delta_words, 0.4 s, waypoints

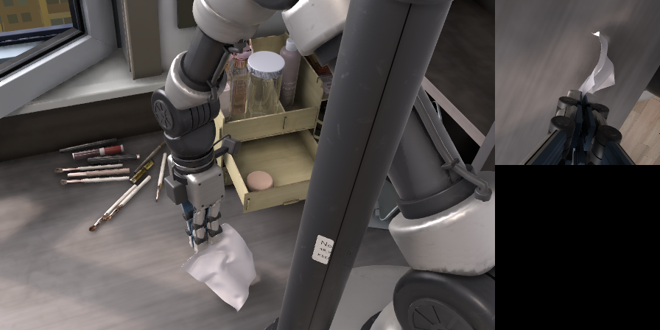R -25 715 532, 12 98 -14, 57 -18 -80, 1. Camera 845, 5 71 70, 100 -7 0

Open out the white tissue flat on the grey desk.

R left 9 down 11 away 1 tipnear 4 ccw 17 tipright 6 close 1
